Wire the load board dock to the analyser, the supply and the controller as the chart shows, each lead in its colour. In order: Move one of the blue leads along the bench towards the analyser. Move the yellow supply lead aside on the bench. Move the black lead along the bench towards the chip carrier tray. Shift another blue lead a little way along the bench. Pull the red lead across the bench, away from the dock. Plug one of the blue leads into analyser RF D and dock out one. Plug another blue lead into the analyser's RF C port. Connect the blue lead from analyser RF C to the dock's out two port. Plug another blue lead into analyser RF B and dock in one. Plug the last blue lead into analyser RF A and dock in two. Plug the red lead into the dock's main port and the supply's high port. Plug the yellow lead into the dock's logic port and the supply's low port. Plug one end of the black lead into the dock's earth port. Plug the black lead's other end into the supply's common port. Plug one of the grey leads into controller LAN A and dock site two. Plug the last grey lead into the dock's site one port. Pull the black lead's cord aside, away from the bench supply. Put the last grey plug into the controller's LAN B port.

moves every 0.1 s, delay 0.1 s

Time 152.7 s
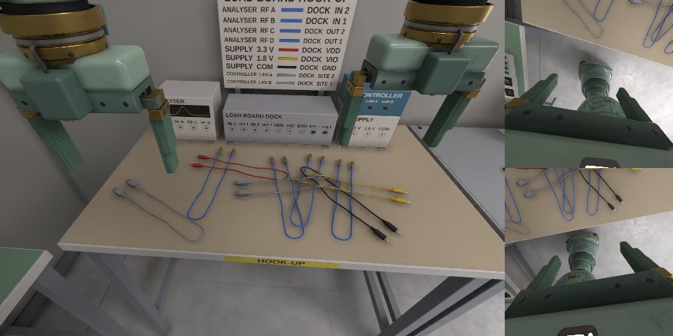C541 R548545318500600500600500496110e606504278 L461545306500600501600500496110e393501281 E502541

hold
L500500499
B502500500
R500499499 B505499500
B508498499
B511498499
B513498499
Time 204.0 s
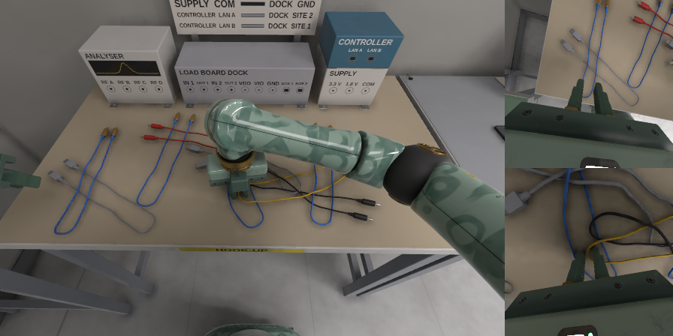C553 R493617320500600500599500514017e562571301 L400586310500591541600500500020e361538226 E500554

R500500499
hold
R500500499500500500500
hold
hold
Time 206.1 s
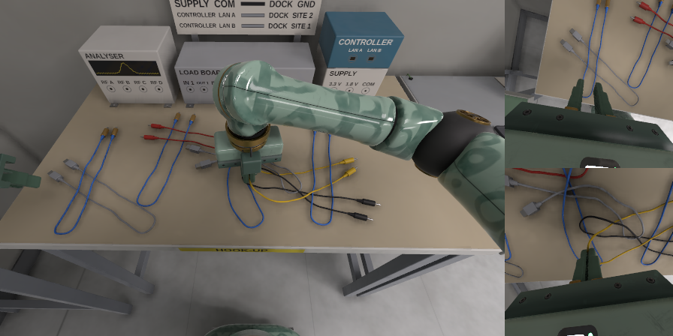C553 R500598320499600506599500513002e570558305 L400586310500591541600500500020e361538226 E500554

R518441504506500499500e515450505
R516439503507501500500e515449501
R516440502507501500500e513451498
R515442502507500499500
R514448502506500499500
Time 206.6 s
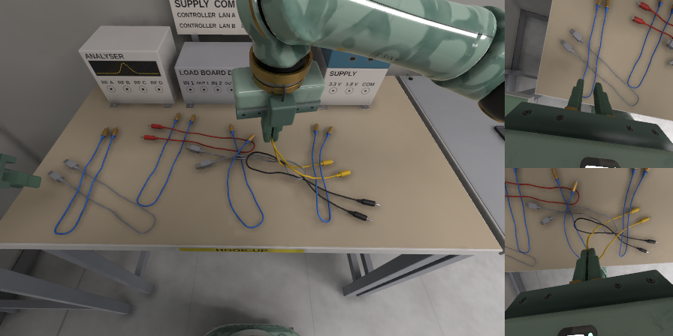C553 R508571322499598517599498513002e578534307 L400587310500591541600500500020e361538226 E500554

R512455502505500500500
R509463501503500500500e505474493
R507472501502500500500
R505477501502500500500
R505479501502500500500
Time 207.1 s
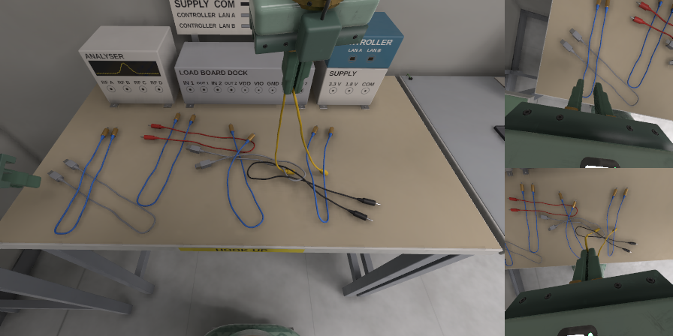C553 R514547322500597526599497513002e582517303 L400586310500591541600500500020e361538226 E500554

R505479501502500500500
R506480501502501500500e505480491
R505480501502501500500
R504482500502500500500
R504486500
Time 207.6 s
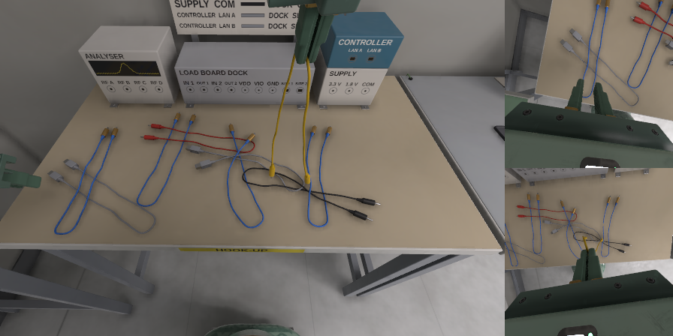C553 R517536323500595530599497512002e585507299 L400587310500591541600500500020e361538226 E500554

R503489500501500500500
R502493500
hold
R500499500
hold
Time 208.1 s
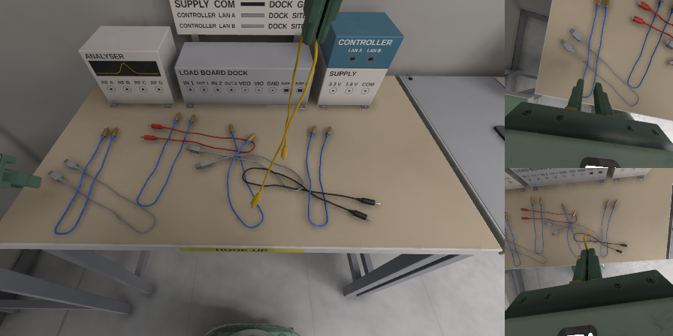C553 R518531323500595531599496512002e585504298 L400587310500591541600500500020e361538226 E500554

hold
hold
hold
hold
hold
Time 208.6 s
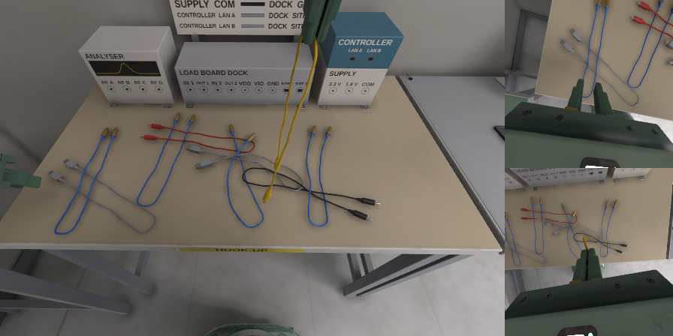C553 R518531323500595531599496512002e585504298 L400587310500591541600500500020e361538226 E500554

hold
hold
hold
hold
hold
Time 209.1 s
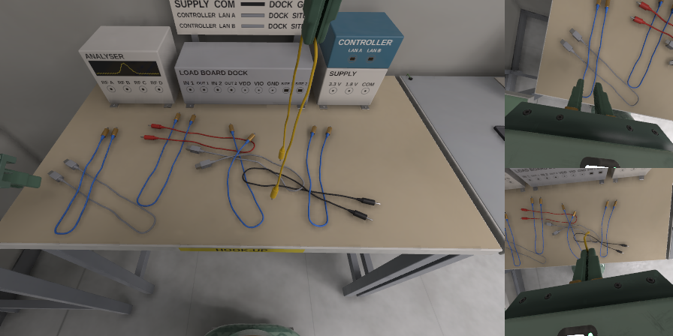C553 R518531323500595531599496512002e585504298 L400587310500591541600500500020e361538226 E500554

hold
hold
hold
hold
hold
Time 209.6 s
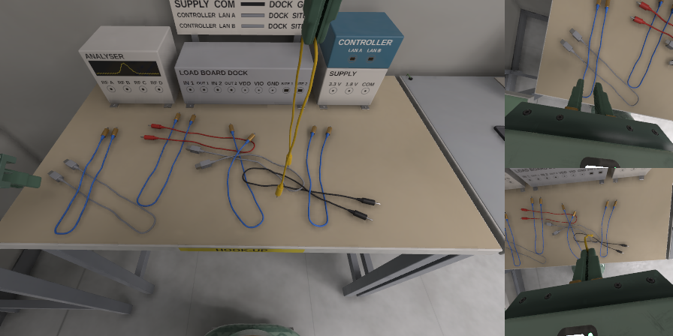C553 R518531323500595531599496512002e585504298 L400587310500591541600500500020e361538226 E500554

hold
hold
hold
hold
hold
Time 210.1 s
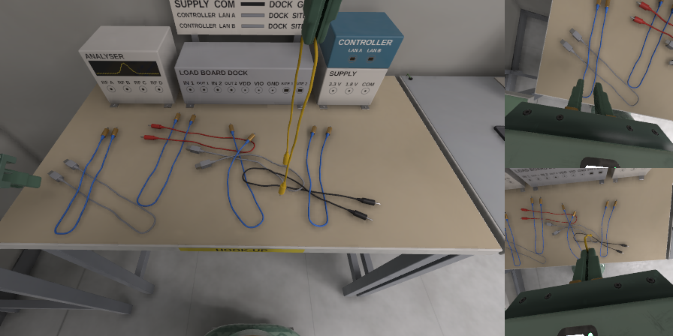C553 R518531323500595531599496512002e585504298 L400587310500591541600500500020e361538226 E500554

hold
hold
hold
R503499501500499499500
R506500504500497499500
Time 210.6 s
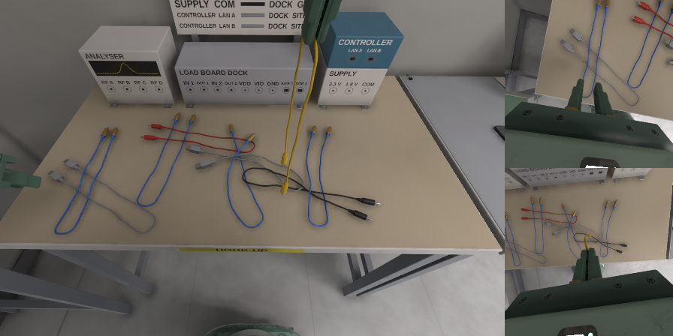C553 R518531323500595531599496512002e585504298 L400587310500591541600500500020e361538226 E500554

R511500508499494499500
R515500511498492498500e512504497
R519499514498490497500e513503496
R522499517498487496500e514503495
R527499521498484496500e515507496
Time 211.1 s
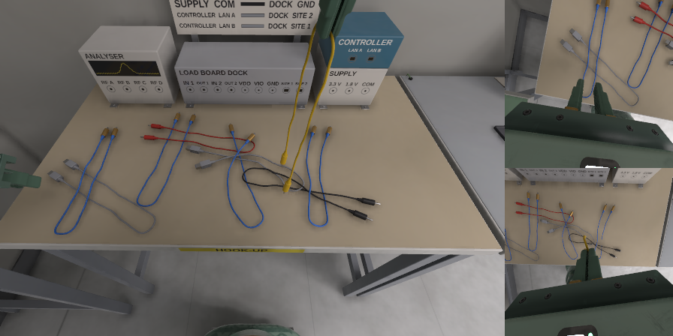C553 R525531328499596529597493524002e589506297 L400587310500591541600500500020e361538226 E500554

R533500526498482495500e515508496
R537500529499480494500e515509496
R541500532499477493500e513510497
R544499534500474492500e512510497
R546500536500473491500e508510499
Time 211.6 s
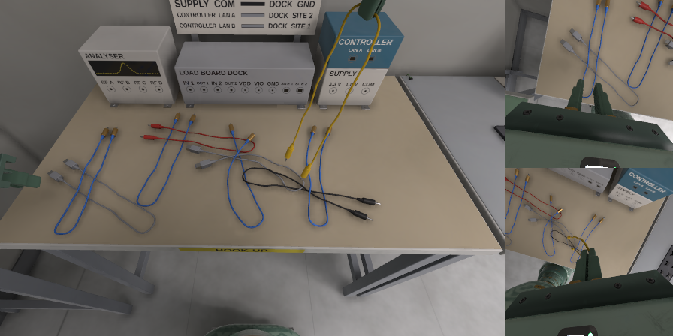C553 R542531342499597525582486556002e597510295 L400586310500591541600500500020e361538226 E500553

R546500536501473492500e506512501
R543500534502474492500e504511501
R539499531503477493500e503509502
R534499527503480494500
R529499523503482495500
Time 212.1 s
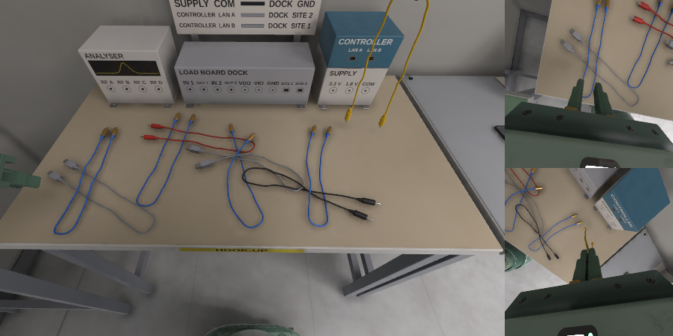C553 R563531358501597526549477584002e600515295 L400586310500591541600500500020e361538225 E500554

R524500519503485495500
R520500516503488496500
R516499513503490497500
R511499509502493498500
R507499506501495499500
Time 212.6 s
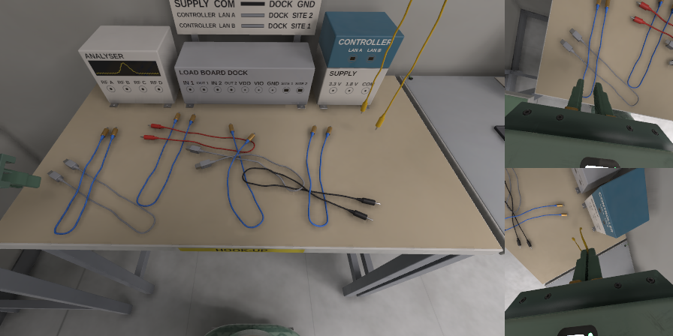C553 R578531369500595530520471594002e598520297 L400586310500591541600500500020e361538226 E500554

R503502501
R500505497
R499510493
R498514490
R498518487
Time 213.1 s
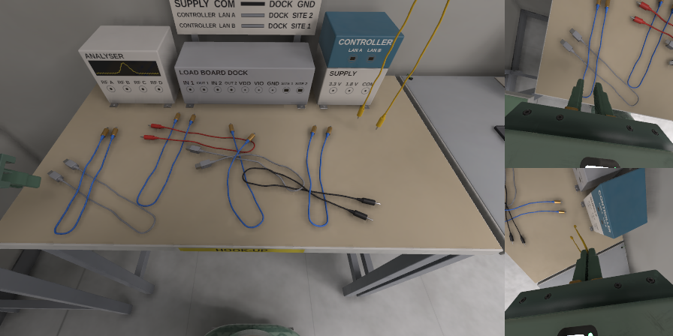C553 R580533369500595531515469594002e599522297 L400586310500591541600500500020e361538226 E500554

R498521485
R498523479
R497522473
R496522464498500501500
R494522456497499501500
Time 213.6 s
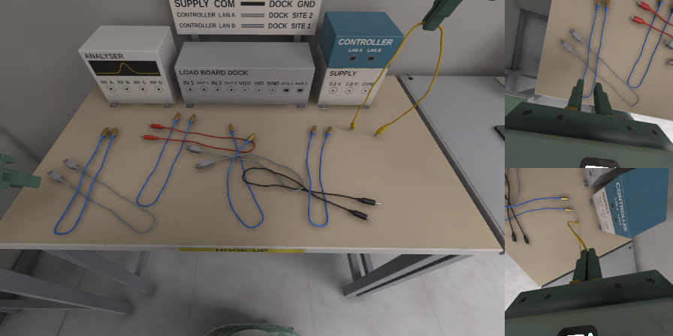C553 R578543361500595532515469594002e610530291 L400586310500591541600500500020e361538226 E500554

R493521450496499500500
R493522446495500500500
R493525446495500501500e521508474
R493529448495500501500
R493535450494500500500
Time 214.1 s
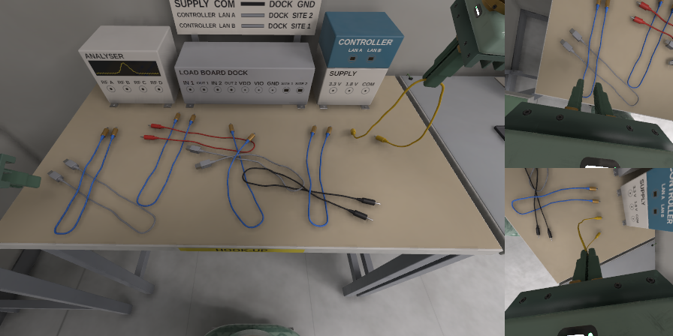C553 R574556335500596527515473595002e623534277 L400586310500591541600500500020e361538226 E500554

R494540451493500500500
R494544454493500500500
R495547458493499501500
R495550464492499501500e508521482
R496550469492500500500
